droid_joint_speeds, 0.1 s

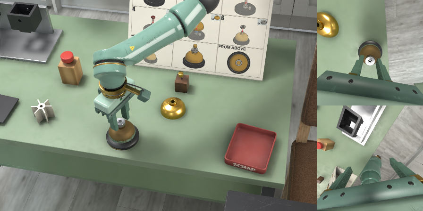R joints 108 25 -114 97 -104 83 -136, 469 -105 254, 0 0 -100, 0 -100 0, 110. L joints 53 36 -39 47 81 -99 -39, 544 438 73, 0 0 -100, 93 38 0, 36. Torso joints 380. Base. Camera 852 1260 1114, -30 -58 -75, -85 52 -6

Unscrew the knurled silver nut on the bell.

[0.00, 0.00, 0.00, 0.00, 0.00, 0.00, 0.00, 0.00, 0.03, -0.01, -0.05, -0.06, 0.01, 0.03, -2.13, 0.67, 0.000, 0.000, 0.000, 0.00]
